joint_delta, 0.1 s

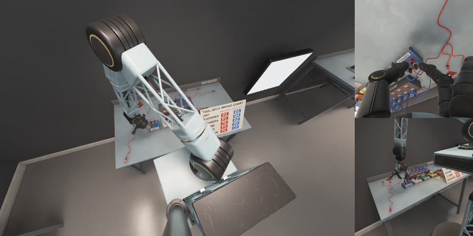R joints -29 45 4 125 101 -16 -111, 545 240 1004, 21 -12 -97, 76 64 9, 22, tips 0 -24 176, 30 123 159, 0 21 178, -30 124 157. Torso joints 753. Camera 3 176 1890, 49 -21 -85, -40 -92 0

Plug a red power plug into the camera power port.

R504500503500504500495499t500500500i500502498m500500500r500499501
